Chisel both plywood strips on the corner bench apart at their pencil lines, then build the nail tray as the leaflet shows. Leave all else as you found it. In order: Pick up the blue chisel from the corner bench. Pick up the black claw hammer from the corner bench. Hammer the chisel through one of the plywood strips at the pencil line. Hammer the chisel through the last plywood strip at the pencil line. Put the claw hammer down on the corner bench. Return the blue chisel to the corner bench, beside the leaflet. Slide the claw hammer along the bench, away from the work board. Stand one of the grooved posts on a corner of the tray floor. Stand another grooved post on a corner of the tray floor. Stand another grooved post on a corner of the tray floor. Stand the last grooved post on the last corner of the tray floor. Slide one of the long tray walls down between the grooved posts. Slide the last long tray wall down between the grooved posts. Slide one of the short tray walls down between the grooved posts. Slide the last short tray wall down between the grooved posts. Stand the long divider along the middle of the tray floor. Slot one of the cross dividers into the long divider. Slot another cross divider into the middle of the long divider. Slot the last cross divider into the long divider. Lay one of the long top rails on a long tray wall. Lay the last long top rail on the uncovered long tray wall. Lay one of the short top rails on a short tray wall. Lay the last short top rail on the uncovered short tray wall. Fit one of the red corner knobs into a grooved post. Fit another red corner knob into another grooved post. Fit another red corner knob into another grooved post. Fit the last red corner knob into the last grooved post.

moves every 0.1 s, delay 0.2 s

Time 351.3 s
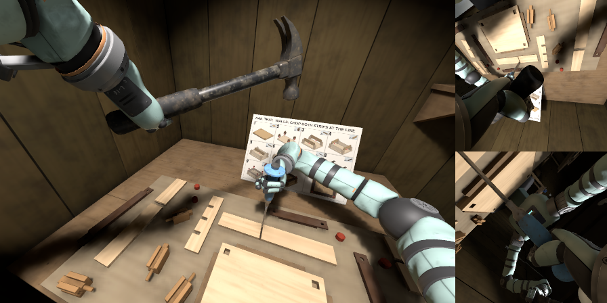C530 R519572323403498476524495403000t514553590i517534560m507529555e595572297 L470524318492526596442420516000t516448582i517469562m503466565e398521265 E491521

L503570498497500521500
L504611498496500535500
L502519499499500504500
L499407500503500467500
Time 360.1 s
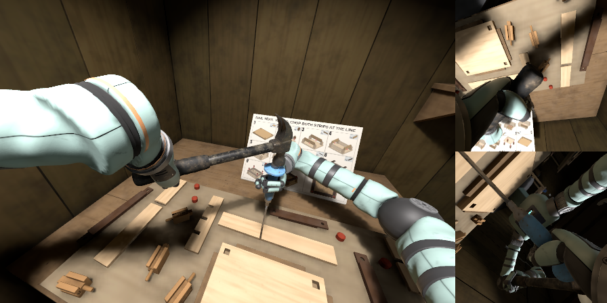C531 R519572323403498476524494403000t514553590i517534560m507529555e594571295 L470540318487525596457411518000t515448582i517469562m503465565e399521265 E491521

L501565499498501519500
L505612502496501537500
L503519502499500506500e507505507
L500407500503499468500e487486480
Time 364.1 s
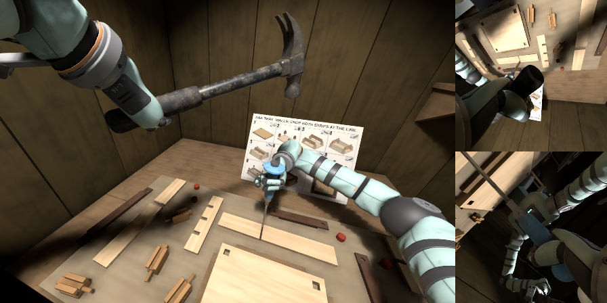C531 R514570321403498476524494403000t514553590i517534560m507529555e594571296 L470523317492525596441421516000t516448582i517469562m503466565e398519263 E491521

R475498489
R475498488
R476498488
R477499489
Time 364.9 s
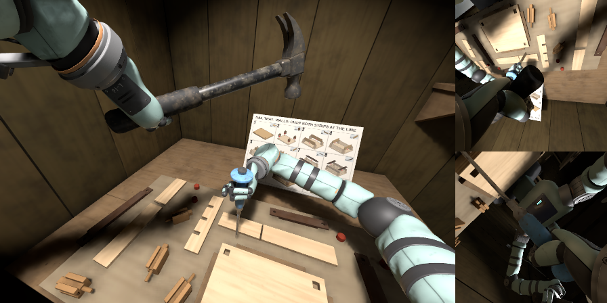C531 R497571314403498476524495403000t514553590i517534560m507529555e587575299 L470523317492525596441421516000t516448582i517469562m503466565e398519263 E491521

R502502502
R502500505
R502498506
R502498505
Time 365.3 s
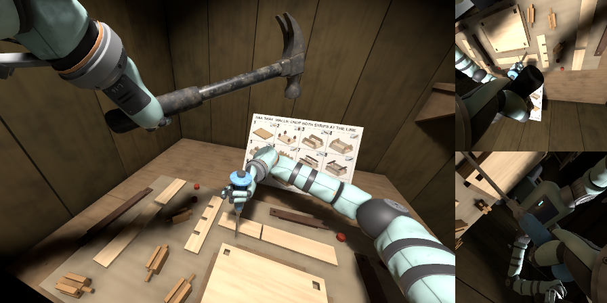C531 R497572316403498476524494403000t514553590i517534560m507529555e586575299 L470523317492525596441421516000t516448582i517469562m503466565e398519263 E491521

R501498502
R500497500
R499493497
R498487494e500493501
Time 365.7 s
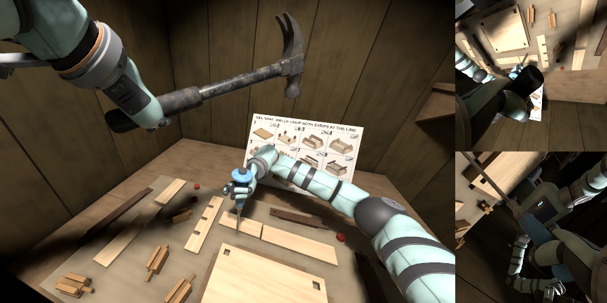C531 R498572318403498476524494403000t514553590i517534560m507529555e585575300 L470523317492525596441421516000t516448582i517469562m503466565e398519263 E491521

R499478494e500489502
R500471495e499487503
R500469497e498487503
R499471498e497487503
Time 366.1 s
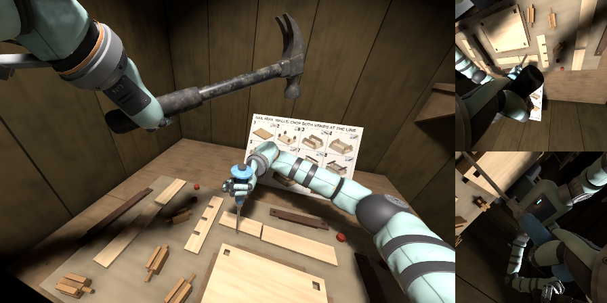C530 R498566317403498476524495403000t514553590i517534560m507529555e586571300 L470523318492525596441421516000t516448582i517469562m503466565e398519263 E491521

R499481498
R500493498
hold
hold
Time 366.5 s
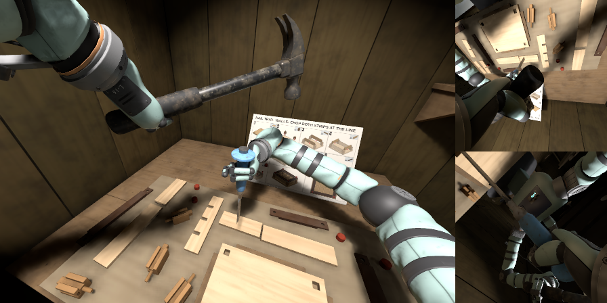C530 R498557317403498476524494403000t514553590i517534560m507529555e586567301 L470524318492525596441421516000t516448582i517469562m503466565e398519263 E491521

hold
hold
R500487498
R500475498
R499471498
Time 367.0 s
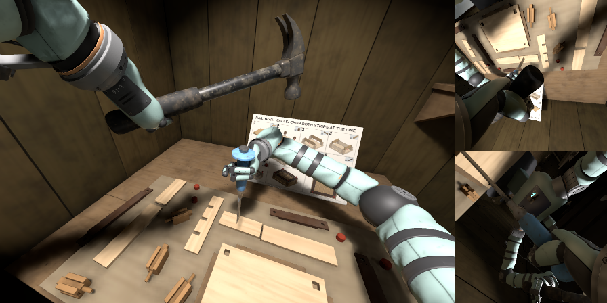C530 R498553317403498476524494403000t514553590i517534560m507529555e586566301 L470523318492525596441421516000t516448582i517469562m503466565e398519263 E491521

R499474498
R500483498
hold
hold
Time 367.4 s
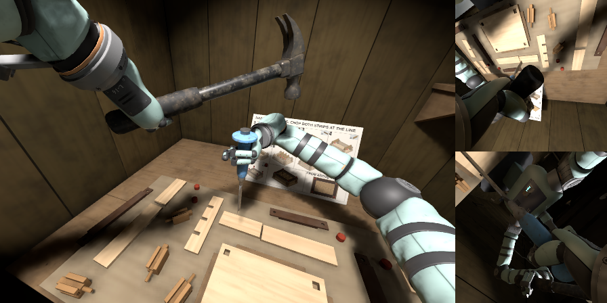C530 R498545317403498476524495403000t514553590i517534560m507529555e585562302 L470524318492525596441421516000t516448582i517469562m503466565e398519263 E491521

hold
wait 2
R500498497
hold
hold
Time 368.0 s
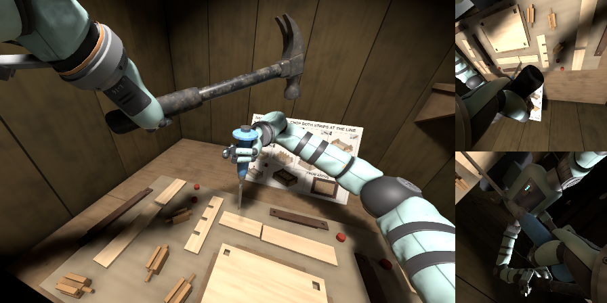C530 R498545317403498476524494403000t514553590i517534560m507529555e585562302 L470523318492525596441421516000t516448582i517469562m503466565e398519263 E491521

hold
B500499495
B498496482
B496493464
R504498497 B494490451
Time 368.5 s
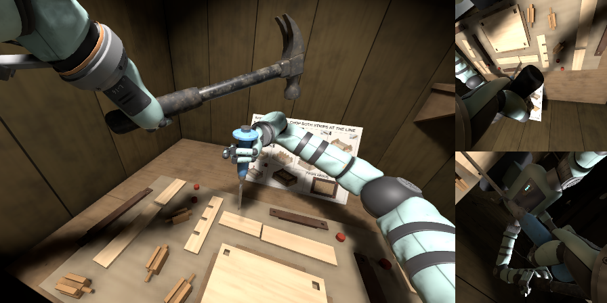C530 R498545317403498476524494403000t514553590i517534560m507529555e587562301 L470524318492525596441421516000t516448582i517469562m503466565e400519264 E491521

L506496497501500497500 B493488444
B494489446
B495491455
B497494471
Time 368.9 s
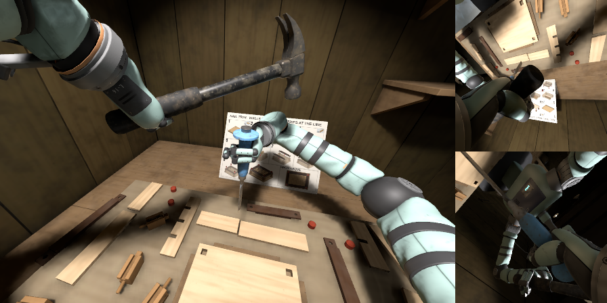C530 R498545317403498476524494403000t514553590i517534560m507529555e587562300 L470523317492525596442420516000t516448582i517469562m503466565e399519264 E491521

L494498498502500498500 B501501506
B502506526
B502505523
hold
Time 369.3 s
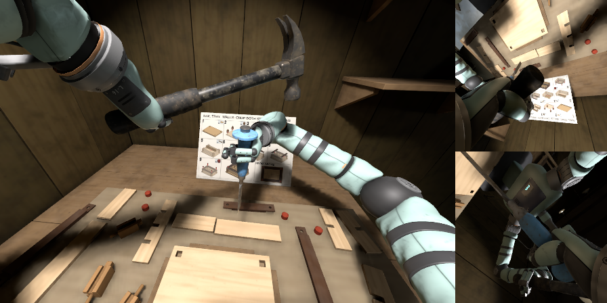C530 R497545317403498476524494403000t514553590i517534560m507529555e583562302 L469523318492523597444419515000t516448582i517469562m503466565e396519263 E491521

hold
hold
L506497497
hold
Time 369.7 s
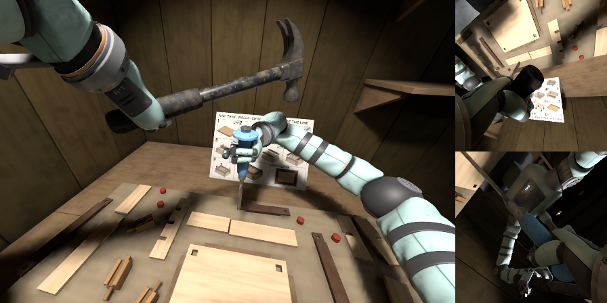C530 R498545317403498476524494403000t514553590i517534560m507529555e585562302 L470523317492523597444419515000t516448582i517469562m503466565e398519263 E491521

hold
hold
hold
hold
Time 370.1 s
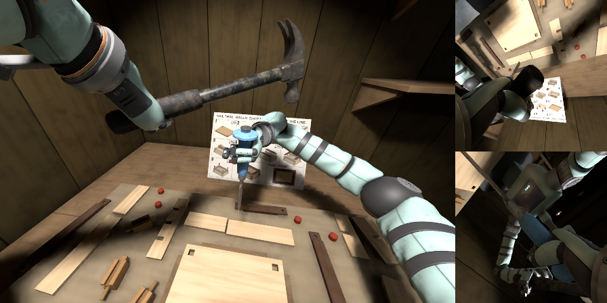C530 R498545317403498476524494403000t514553590i517534560m507529555e585562302 L470524318492524597443419515000t516448582i517469562m503466565e399519263 E491521

L502497497502500498500
L500498498
L499498498501500497500
hold
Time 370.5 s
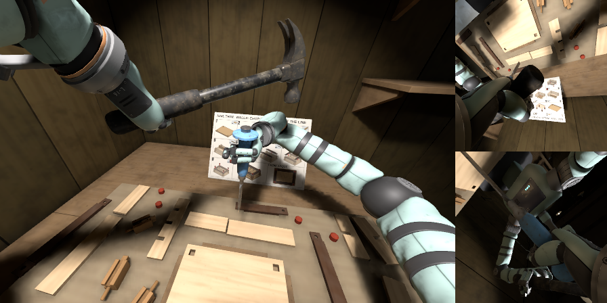C530 R498545317403498476524494403000t514553590i517534560m507529555e585562302 L470524317491522597445418514000t516448582i517469562m503466565e398519263 E491521

hold
hold
hold
hold
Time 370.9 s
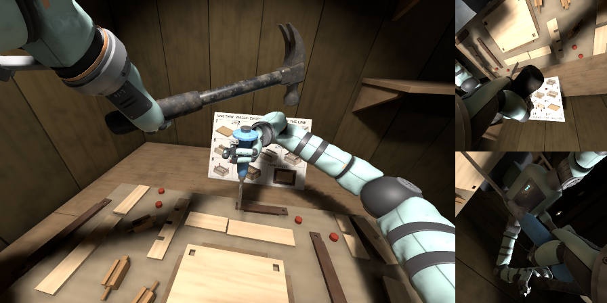C530 R498545317403498476524494403000t514553590i517534560m507529555e585562302 L470524318491522597445417514000t516448582i517469562m503466565e398519263 E491521

hold
R499503499e496510502 L500502500e500507503
R499512500e495526505 L500511501e499515506
R499521501499500500500e496536507 L499520501e498523508
R500524501e498538507 L499523501499500496500e497525508
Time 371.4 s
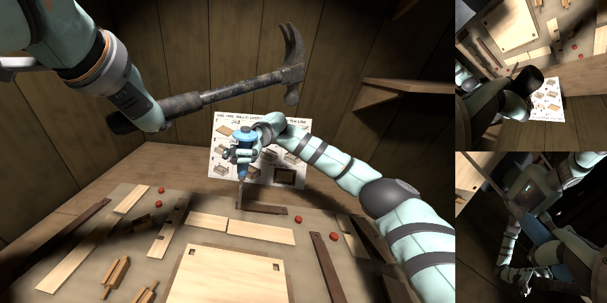C531 R498546316403498476524495403000t514553590i517534560m507529555e584565302 L470524317491522597445417513000t516448582i517469562m503466565e398519263 E491521

R500521499e499535507 L500521499e497523508
R500516496e499531507 L500515495501500496500e498521507
R500507494e498526508 L500506493e499517505
R501499493501500500500e497515506 L501497493e500510503
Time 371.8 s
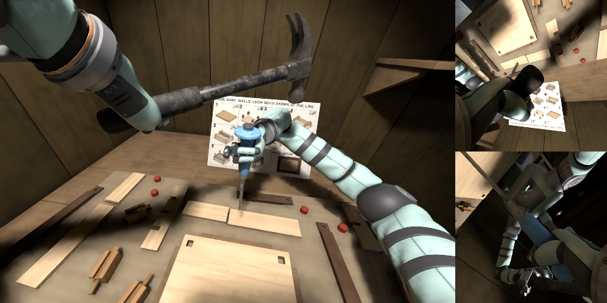C534 R499544308403498477523493403000t514553590i517534560m507529555e586567296 L471522309491522597446417514000t516448582i517469562m503466565e398515258 E491521

L501495495501500495500
R500497497
hold
L499498499
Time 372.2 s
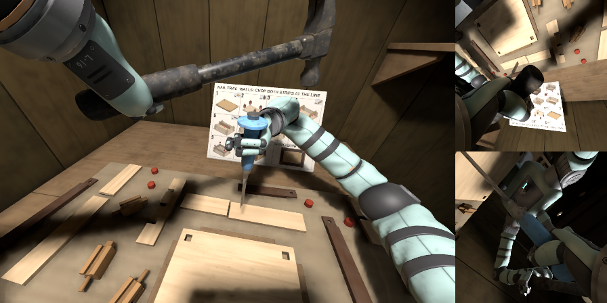C535 R499540306403498477523494403000t514553590i517534560m507529555e586569296 L472519307491521597445418513000t516448582i517469562m503466565e399514257 E491521

E496501
E476507
E445515
E415524
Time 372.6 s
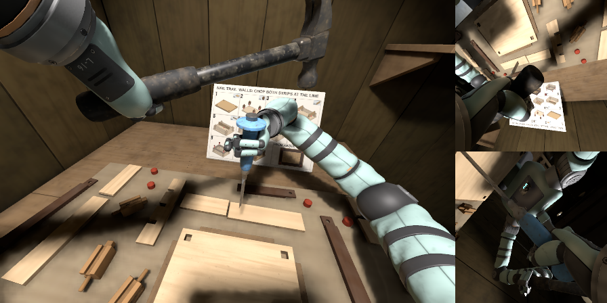C536 R495541306404498472528494404000t514553590i517534560m507529555e582568300 L467519306486522597444418511000t516448582i517469562m503466565e397514251 E488522

E398528
R500498498 E402527
E425521
hold
